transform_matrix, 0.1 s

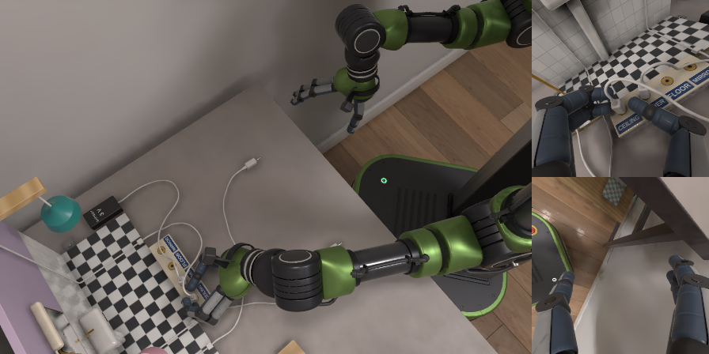R 375 -60 737, 43 18 -88, 90 -14 41, 126, tips 0 -75 146, 12 74 147, -12 74 147. L 555 405 816, 73 47 -50, 29 -87 -40, 18, tips 0 18 130, 12 -17 130, -12 -17 131. Camera 379 499 1684, 9 -37 -92, -98 -20 -2
right matrix: 0.053 0.900 0.434 0.375 0.974 -0.141 0.175 -0.060 0.219 0.413 -0.884 0.737; gripper: 0.126; thumb: 0.000 -0.075 0.146; index: 0.012 0.074 0.147; middle: -0.012 0.074 0.147
left matrix: 0.619 0.293 0.728 0.555 -0.142 -0.870 0.471 0.405 0.772 -0.396 -0.497 0.816; gripper: 0.018; thumb: 0.000 0.018 0.130; index: 0.012 -0.017 0.130; middle: -0.012 -0.017 0.131

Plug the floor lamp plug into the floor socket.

right matrix: 0.052 0.899 0.434 0.375 0.974 -0.141 0.175 -0.060 0.219 0.414 -0.884 0.737
left matrix: 0.619 0.293 0.728 0.546 -0.142 -0.870 0.471 0.400 0.772 -0.395 -0.497 0.822; gripper: 0.023; thumb: 0.000 0.021 0.130; index: 0.012 -0.020 0.130; middle: -0.012 -0.020 0.131
